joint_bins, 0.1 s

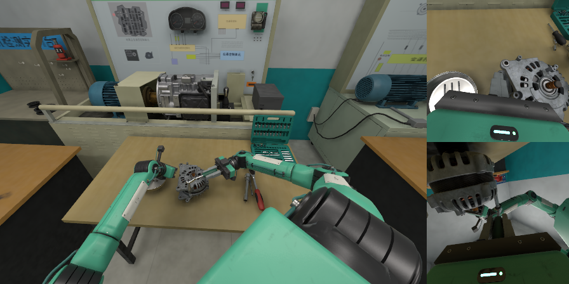R joints 7 59 -25 82 -24 73 71, 511 -370 153, 21 98 0, -98 21 1, 21. L joints 51 -16 -55 48 -132 49 -22, 678 -295 108, 28 -66 -70, -92 -39 0, 0. Torso joints 681. Camera 119 -61 735, 59 -52 -62, -67 -75 0

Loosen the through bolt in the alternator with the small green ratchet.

128 128 128 129 128 127 128 0 128 128 128 128 128 128 128 0 128
